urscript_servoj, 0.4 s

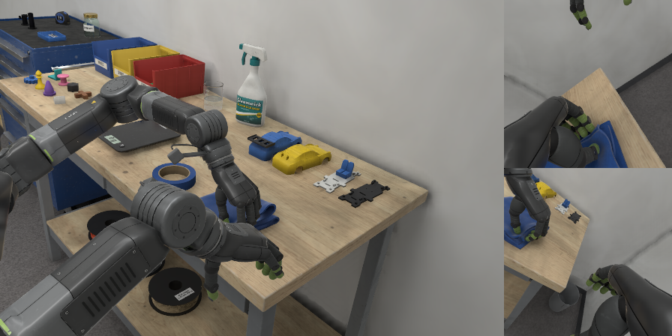R joints 129 34 -86 83 -83 65 -166, 636 -86 105, 11 9 -99, 78 61 14, 80, tips 15 -1 124, 21 94 126, 4 94 125, -13 95 121, -28 96 107. L joints -42 137 71 90 109 -56 4, 613 161 24, 1 0 -100, -76 65 -1, 17, tips 15 -31 124, 21 -63 125, 4 -63 125, -13 -61 122, -28 -63 109. Torso joints 112. Camera 632 -619 595, 1 88 -47, 100 3 8
servoj([2.2557, 0.5964, -1.4939, 1.4407, -1.4568, 1.1403, -2.8888]) # right
rq_move(43) # right
set_thumb([0.015, -0.001, 0.124]) # right
set_index([0.021, 0.094, 0.126]) # right
set_middle([0.004, 0.094, 0.125]) # right
set_ring([-0.013, 0.095, 0.121]) # right
set_little([-0.028, 0.096, 0.107]) # right
servoj([-0.7380, 2.3840, 1.2409, 1.5767, 1.9040, -0.9783, 0.0746]) # left
rq_move(209) # left
set_thumb([0.015, -0.031, 0.124]) # left
set_index([0.021, -0.063, 0.125]) # left
set_middle([0.004, -0.063, 0.125]) # left
set_ring([-0.013, -0.061, 0.122]) # left
set_little([-0.028, -0.063, 0.109]) # left
set_torso([0.112])

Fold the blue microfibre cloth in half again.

servoj([2.2558, 0.5960, -1.4937, 1.4395, -1.4565, 1.1406, -2.8895]) # right
rq_move(44) # right
set_index([0.021, 0.094, 0.125]) # right
set_ring([-0.013, 0.094, 0.121]) # right
servoj([-0.7400, 2.3841, 1.2405, 1.5775, 1.9025, -0.9741, 0.0751]) # left
rq_move(255) # left
set_thumb([0.016, -0.044, 0.121]) # left
set_index([0.021, -0.056, 0.123]) # left
set_middle([0.004, -0.058, 0.124]) # left
set_ring([-0.013, -0.057, 0.122]) # left
set_little([-0.028, -0.058, 0.109]) # left
